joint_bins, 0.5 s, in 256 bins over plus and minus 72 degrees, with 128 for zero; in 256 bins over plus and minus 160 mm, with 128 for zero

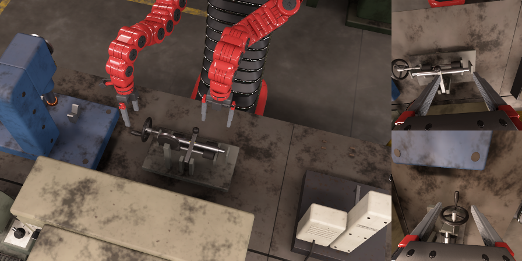R joints 26 16 -11 17 -5 -37 -103, 679 -262 965, 17 12 -98, -99 2 -17, 73. L joints 23 18 -31 15 -40 -39 7, 666 61 1057, 14 0 -99, 0 100 0, 80. Torso joints 819. Camera 1424 193 2312, -48 -13 -87, -28 96 1

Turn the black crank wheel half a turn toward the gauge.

142 130 117 127 115 126 126 254 128 128 128 128 128 128 128 255 128
